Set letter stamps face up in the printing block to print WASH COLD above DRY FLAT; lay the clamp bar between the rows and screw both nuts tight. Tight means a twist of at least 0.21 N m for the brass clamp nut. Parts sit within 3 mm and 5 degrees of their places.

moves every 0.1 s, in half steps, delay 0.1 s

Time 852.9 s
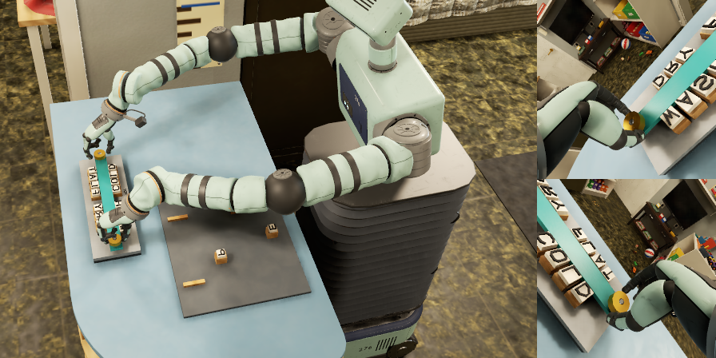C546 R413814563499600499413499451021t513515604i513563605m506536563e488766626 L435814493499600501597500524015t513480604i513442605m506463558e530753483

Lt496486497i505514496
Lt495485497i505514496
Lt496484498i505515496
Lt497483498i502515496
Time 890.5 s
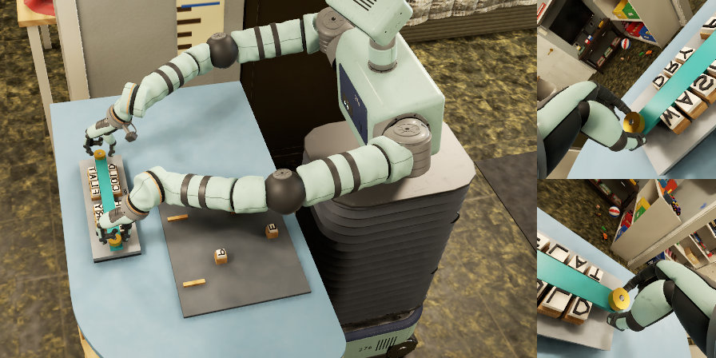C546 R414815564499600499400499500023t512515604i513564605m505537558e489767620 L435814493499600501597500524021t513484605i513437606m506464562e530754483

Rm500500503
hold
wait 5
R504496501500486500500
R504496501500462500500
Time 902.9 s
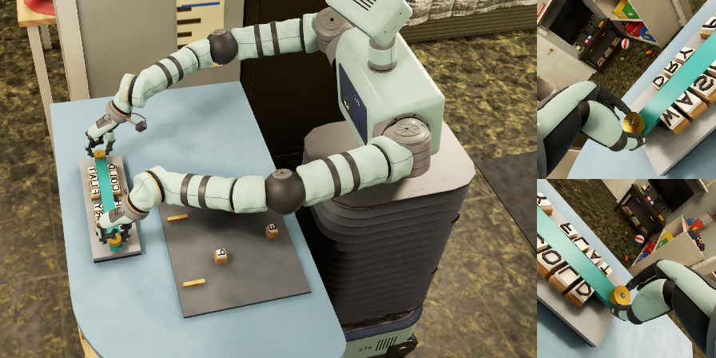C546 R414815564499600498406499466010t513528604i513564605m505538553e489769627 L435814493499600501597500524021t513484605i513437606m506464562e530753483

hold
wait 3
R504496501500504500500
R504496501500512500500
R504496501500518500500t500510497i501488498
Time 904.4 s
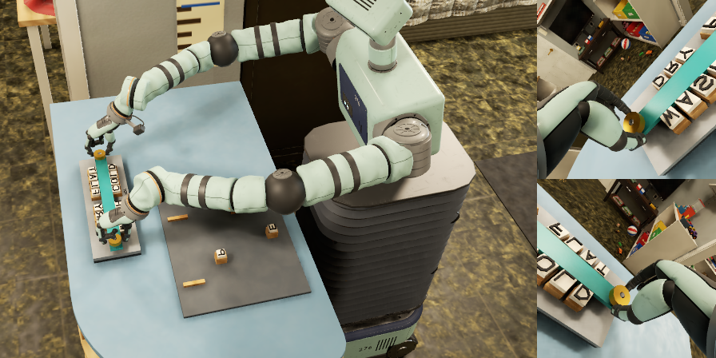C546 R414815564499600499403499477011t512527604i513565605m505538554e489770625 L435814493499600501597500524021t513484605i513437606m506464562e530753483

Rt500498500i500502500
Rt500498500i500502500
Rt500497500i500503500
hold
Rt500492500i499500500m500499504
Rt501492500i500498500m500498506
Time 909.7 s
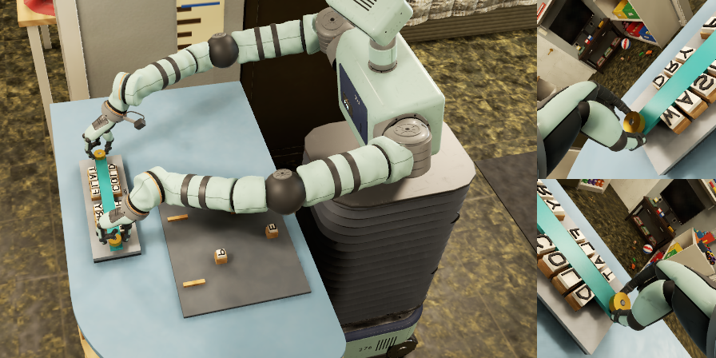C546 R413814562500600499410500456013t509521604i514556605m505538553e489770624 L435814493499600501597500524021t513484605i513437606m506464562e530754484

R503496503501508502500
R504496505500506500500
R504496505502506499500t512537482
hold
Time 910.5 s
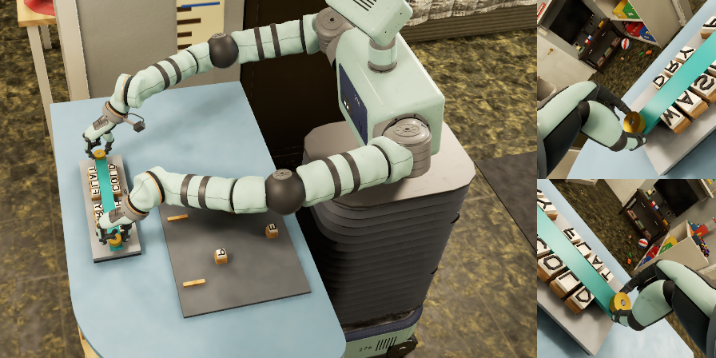C546 R413814562500600499408499462013t508521604i515556605m505538553e489770624 L435815493499600501597500524021t513484605i513437606m506464562e530753483

hold
R505496503500504500500
R503496503500504500500t514537481i506465480
R503496503500504500500
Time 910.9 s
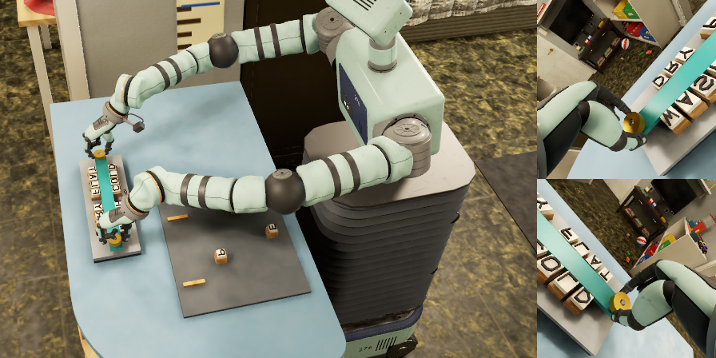C546 R413814562500600499407499464013t509521604i515556605m505538553e489770623 L435815493499600501597500524021t513484605i513437606m506464562e530753483

R505496503500506500500
hold
R505496503500500500500t513537481i507465481
hold
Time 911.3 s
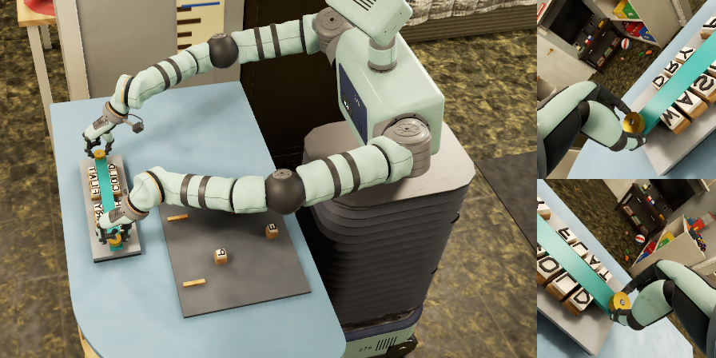C546 R413814562500600499406500466013t510521604i513556605m505538553e489770623 L435815493499600501597500524021t513484605i513437606m506464562e530753483

hold
R504496501
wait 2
L504496501500496500500t500502500i500498500
L504496501500490500500
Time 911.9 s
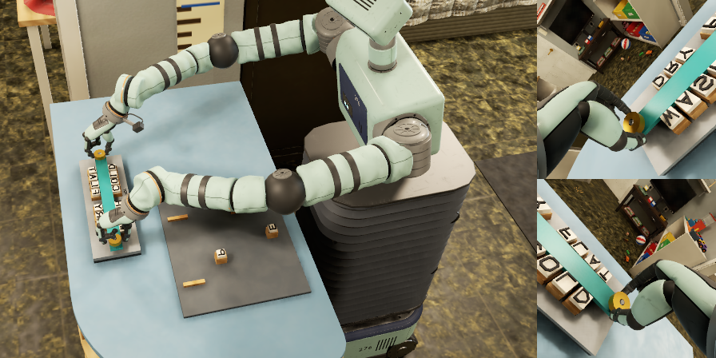C546 R413814562500600499406500465013t511521604i513556605m505538553e489770623 L435814493499600501597500524021t513484605i513437606m506464562e530753483

L504494501500484500500
L504494501500478500500
Rt513537481i507466482 L504496501498478501500
L504496501498482501500
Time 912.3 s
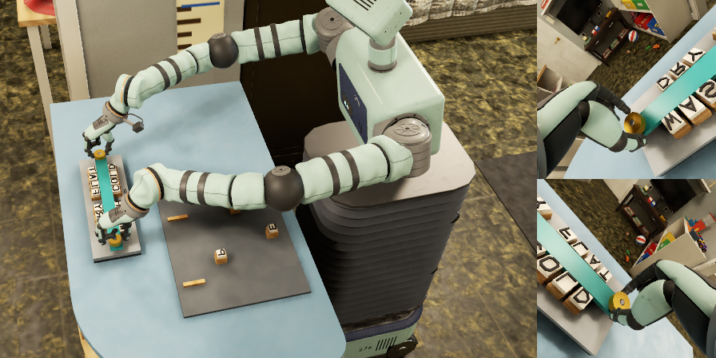C546 R413814562500600499406500465013t511521604i513556605m505538553e489770623 L435814493500600501593500536023t512486605i513435606m506464562e529753485

L504494501500490500500
hold
hold
Rt504534483 Lt500495500i500504500
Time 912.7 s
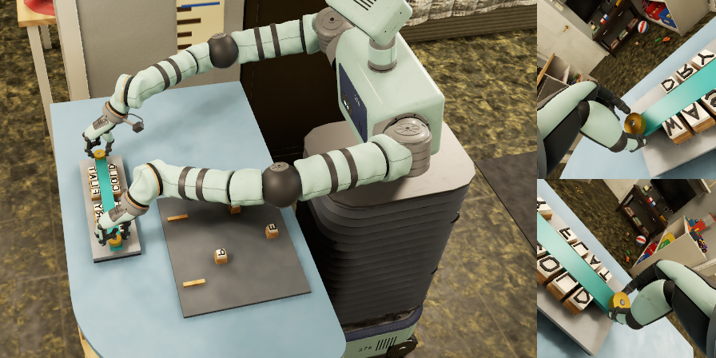C546 R413814562500600499406499465011t519523604i512556605m505538553e489770623 L435814493499600500590500543024t512486605i513435606m506464562e528752487

Rt492516492i506472483 Lt500494500i500505500
Rt492501502i503487492 Lt500494500i500506500
R505494503t493500504i502491496 Lt500500499i500506500
Rt493500503 Lt501501500i500506500
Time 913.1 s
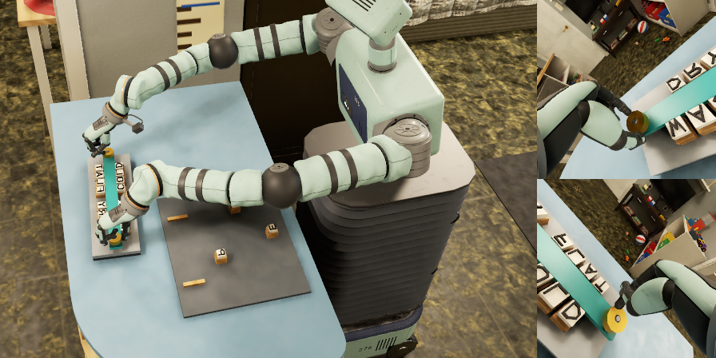C546 R413814562500600499406499466000t524555589i517528594m505538553e489770623 L435814493499600500590500543018t512482605i513440606m506464562e528752487

Ri502490493 Li500506500
Ri503488492 Lt500495500i500504499
R503502501t492499502 Lt500494499i500504498m500500498
Lt500488498i501510497
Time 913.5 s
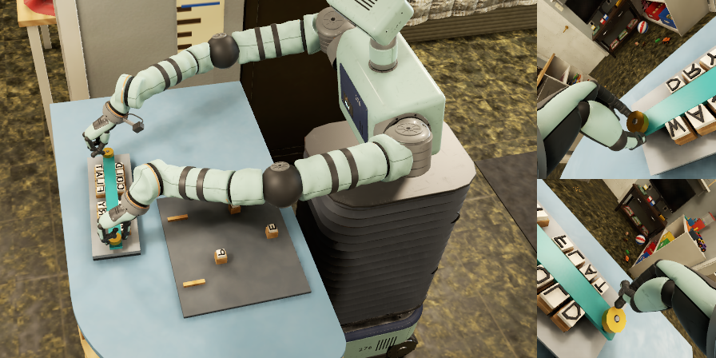C546 R413814562500600499406500466000t525556590i517530596m505538553e489769622 L435814493499600500590500543016t513483605i513444606m506464562e528752487

Ri503488491 Lt502474492i504524491m500500497
Rt488474514i497514509m500499510 Lt504463484i507535482m500500497
Lt505461481i508536479
Ri497512508 Lm500500497
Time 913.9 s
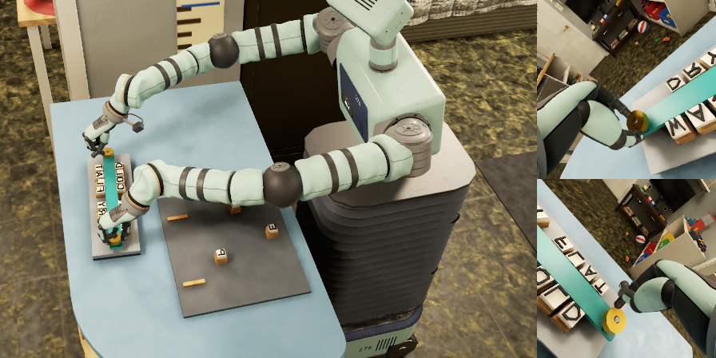C546 R413813561500600499406499466000t525553593i516533600m505537557e489769622 L435814493499600500590500543011t512479604i513446605m506464559e528753487

Rt488482509i499504502
R503494503 Lt504476492i504523491m500500499
R505486503 Lt501496499i500504499m500500501
R504478505t494498501 Lt503502500i500498500
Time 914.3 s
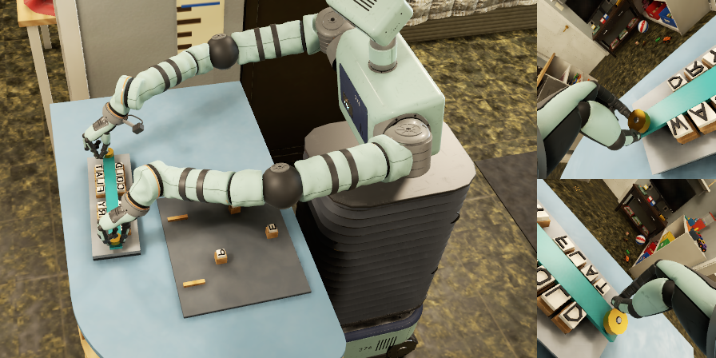C546 R413814561500600499406500466000t518536604i514544606m505537563e489769622 L435814492499600500590500543009t508476604i514447605m506464557e528752487

R504468507t495501501 Lt503503500i499497500
R504462505t497505498i502490497m500500499 Lt503503500i500497500m500500501
R503466503t500519491i504478489m500500497 Lt503503500i500497500
R503474503t501519491 L503494501t503507500i500493500m500500502
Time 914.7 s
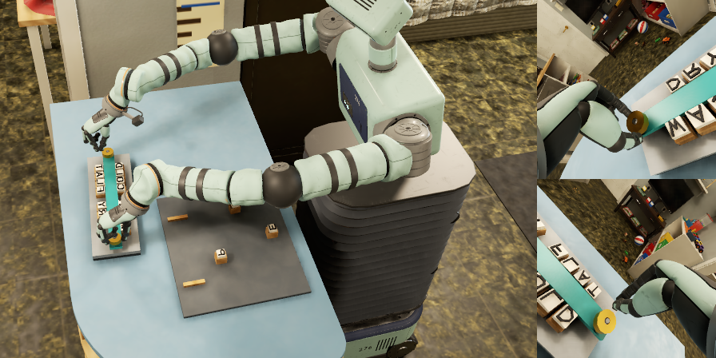C546 R413808562500600499406499466000t514534605i514543605m505537562e489767623 L435814493499600500590500543016t510481604i513443605m506464558e528752487

R503484501t500505497i501494497m500500499 L504486501t503510500i500488500m500500503
Rt499486501i498516501m500500502 L505476503i500491500
Rt500477501i498526501 L504466501t501504500i500495500m499500503
Rt499478501 L506464498t500500501
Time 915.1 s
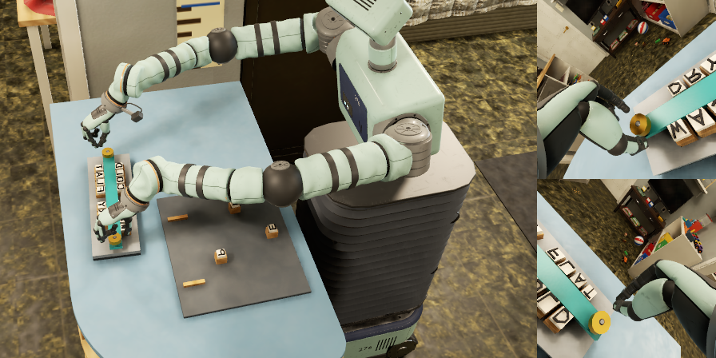C546 R413806562500600499406500466000t513530604i514547605m505537561e489766624 L435811493499600500590500543030t513490604i513432605m506464561e528751486

Rt500485500i499516500 L506468500
Ri500506499 L504474501
Lt500499500
L504494501
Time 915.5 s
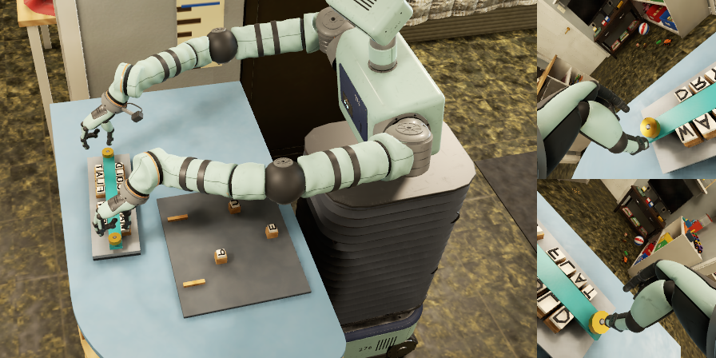C546 R413806562500600499406500466028t513512605i513567606m505537562e489766623 L435805493499600500590500543029t512490605i513432605m505464562e529748485

L504496501
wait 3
R504496499
hold
hold
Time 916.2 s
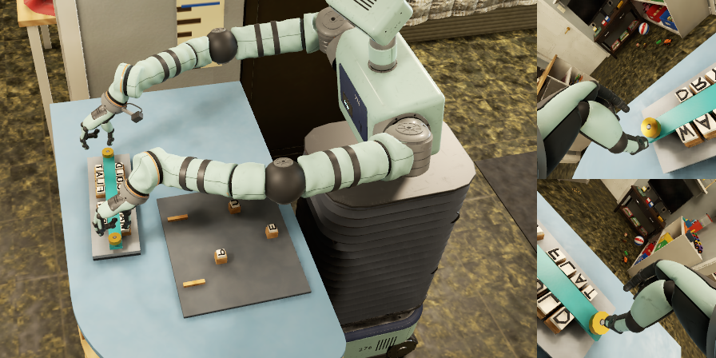C546 R413806562500600499406500466029t513511605i513568605m505537562e489766623 L435805493499600500590500543028t513489605i513432605m505464562e529747485

hold
Rt500499500i500502500m500500502
Rt500493501i502509501m499502515
Rt500485500i504515501m498515533
Rt500481499i505515500m499542540
Rt500485498i506513498m501546530
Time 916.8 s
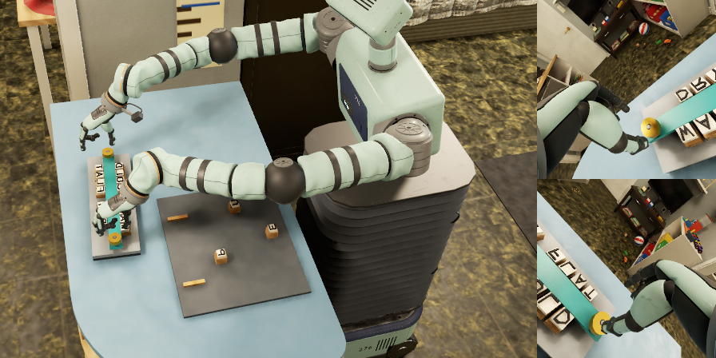C546 R413806562500600499406500466040t513505605i514576606m505538577e489766623 L435805493499600500590500543028t513489605i513432605m505464562e529747485

Rt500491498i504507498m502537511
Rm502521501
hold
hold
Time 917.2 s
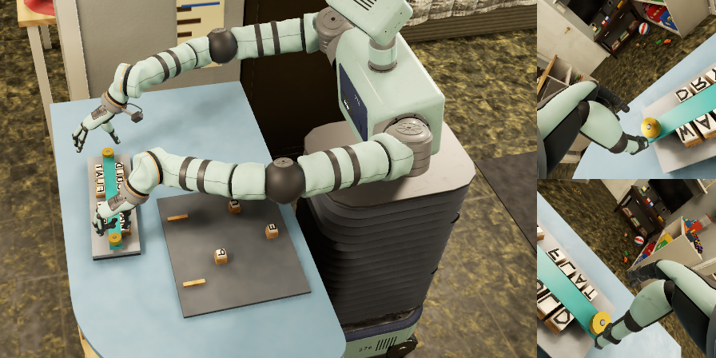C546 R413806562500600499406500466081t513490603i520588605m505584606e489766623 L435805493499600500590500543028t513489605i513432605m505464562e529747485

hold
Lt500501500i500499501m500500501
Lt500506500i502493501m500499511
Lt500514500i504488501m499486531
Lt500519499i505482499m500466540
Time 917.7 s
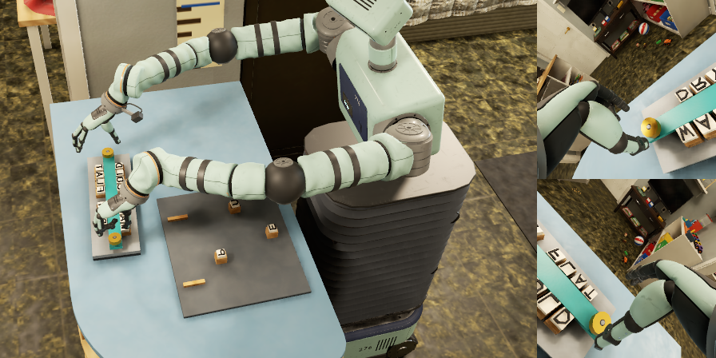C546 R413806562500600499406500466081t513490603i520589604m506589606e489766623 L435805493499600500590500543033t512491605i514428606m505464568e529747485

Lt500517498i505488499m500453531
Li504491498m501457514
hold
Li501497499m501488500
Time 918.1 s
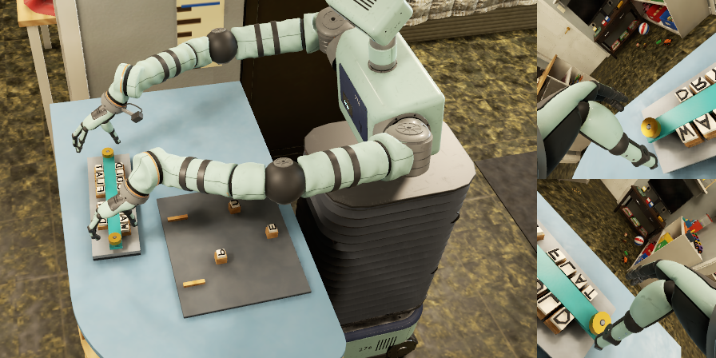C546 R413806562500600499406500466081t513490603i520589604m506589606e489766623 L435805493499600500590500543078t512509603i519414605m505422605e529747485

hold
hold
hold
R507500502500498500500t500504501i500497501m500499500 L504500501t500496501i500503501m500501500
R510502505500496500500t500511501i500491501m500494499 L503504503t500488502i500510501m500507500
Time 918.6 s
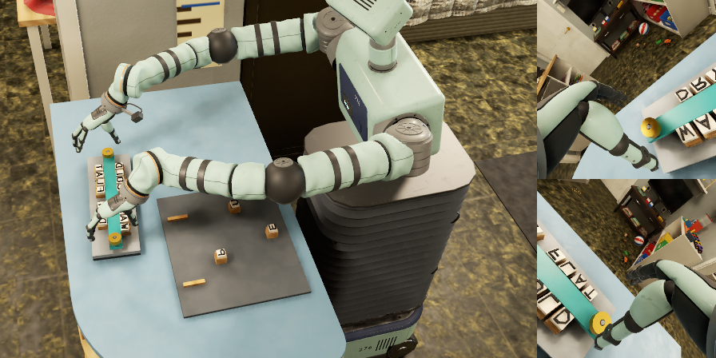C546 R413806562500600499406500466081t513490603i520589604m506589606e489766623 L435805493499600500590500543081t512511603i520411604m505410605e529747485

R513504508500494500500t500516501i500486501m500488500 L504506505t500483502i500515501m500512500
R516506512500494500500t500514500i500488500m500489500 L504506505500502500500t500485501i500513500m500512500
R518508511500492500500t500512500i500490500m500488500 L502508506t500489500i500511500m500512500
R516508512500492500500t500506500i500496500m500488500 L501508504t500497500i500505500m500512500
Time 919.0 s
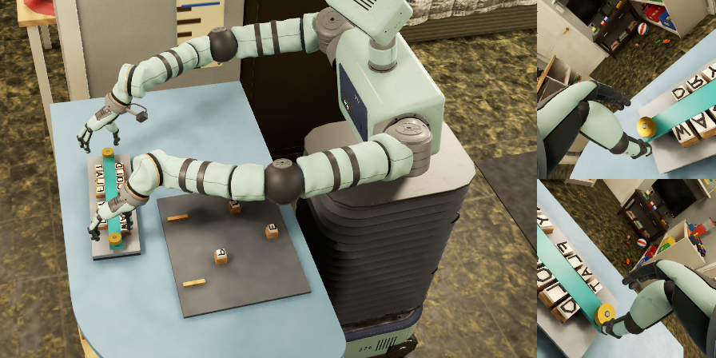C546 R416808564500600499408499462059t513505604i520575605m506578605e489768627 L435807494500600500591500542058t512495605i520426605m505422605e529749486

R513506508500494500500t500505500i500495500m500495500 L503506503t500495500i500505500m500505500
R510502505500496500500i500496500m500495500 L505502503500502500500t500497500m500505500
R507500502t500504500i500499500m500500499 Lt500496500i500501500m500500499
Rt501511499i500497500m500496499 Lt501490499i500504500m500504499
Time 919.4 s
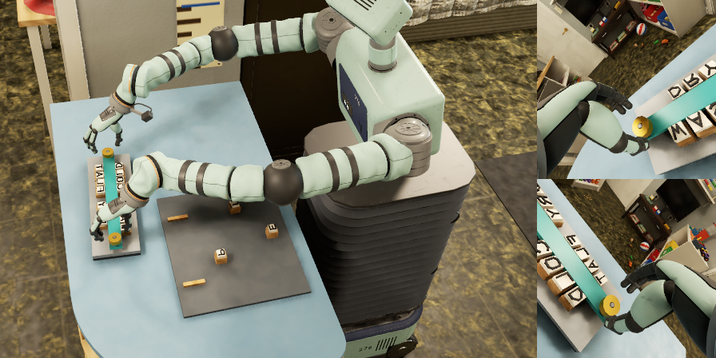C546 R417809565500600499409499458046t513511604i520569605m506570605e489770631 L435809494500600500591500542047t512490605i520432605m505430605e528750486

Rt500502500i500498500m500498500 Lt500499500i500501500m500501500
Rt500508499i500494500m500494500 Lt501492499i500505500m500505500
Rt500494501i500499500m500500501 Lt500504500i500499500m500500501
Rt500495500
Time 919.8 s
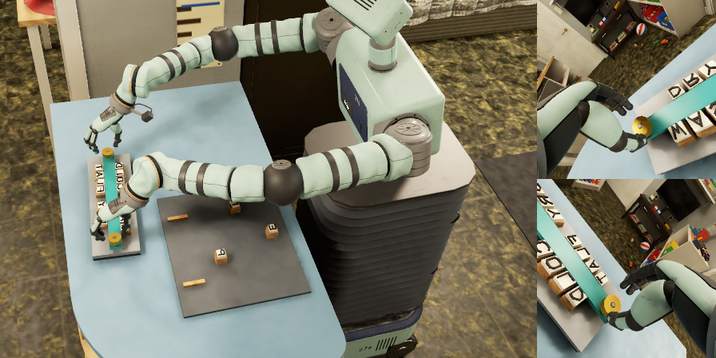C546 R418810565500600499409500458036t513517604i520566606m506566605e489770631 L435809494500600500591500542038t513484604i520434605m505433605e528750486

hold
Lt500504500i500498500m500499500
R504498501t500496500i500504500m500503500 L504500501t500504500i500497500m500497500
R504500501t500496500 L504502501i500497500
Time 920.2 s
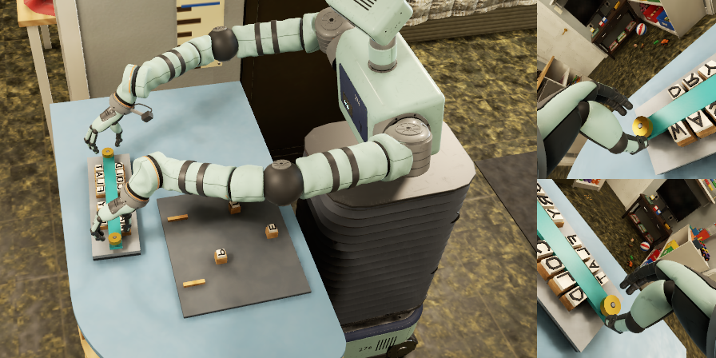C546 R418810565500600499409500458043t513512604i520567605m506568606e489770631 L435809494500600500591500542044t513489604i520432605m505432606e528750486

R504504501 L504504501500498500500
R506506500 L505506503
R506506500 L505508503t500501500
R504506501 L506508500
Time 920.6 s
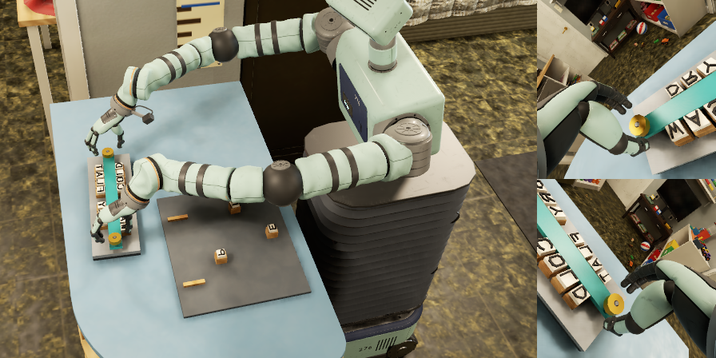C546 R418811565500600499409500458049t513508604i520570606m506570606e489771631 L435811494500600500591500542049t513491604i520430605m505430606e528751487

R503508501 L506508500
R503508501501500497500 L504506501
R503504501 L504504499
R503502501 L504504499
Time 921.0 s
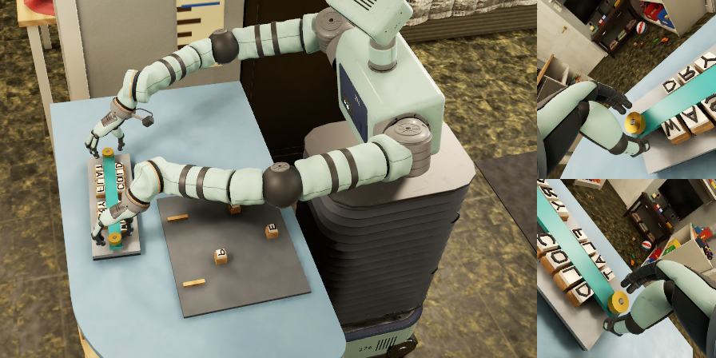C546 R418814565501600500409501458049t513508604i520570606m506570606e490772631 L435813494500600501591500542050t513492604i520430605m505429606e528752487

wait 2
Rt500502500m500499500 Lt500499500m500501500
Rt500506500i500495500m500495500 Lt500495500i500505500m500505500
hold
Rt500505500m500495500 Lt500495500m500505500
